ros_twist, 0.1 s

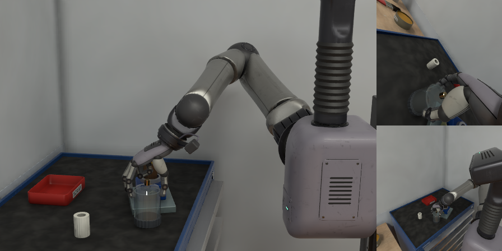R 403 -115 75, 0 -1 -100, 100 0 0, 51, tips 13 7 104, 20 70 105, 6 71 105, -8 36 47. Base. Camera 331 1065 532, -1 -97 -25, -100 1 0

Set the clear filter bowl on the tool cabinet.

twist: {linear: {x: 0.000, y: 0.000, z: 0.000}, angular: {x: 0.00, y: 0.00, z: 0.00}}
gripper: {position: 0.053}
thumb: {thumb_x: 0.001, thumb_y: -0.013, thumb_z: 0.000}
index: {index_x: 0.000, index_y: 0.014, index_z: 0.001}
middle: {middle_x: 0.000, middle_y: 0.013, middle_z: 0.002}
ring: {ring_x: 0.000, ring_y: 0.000, ring_z: 0.000}
cmd_vel: {linear: {x: 0.000, y: 0.000}, angular: {z: 0.00}}
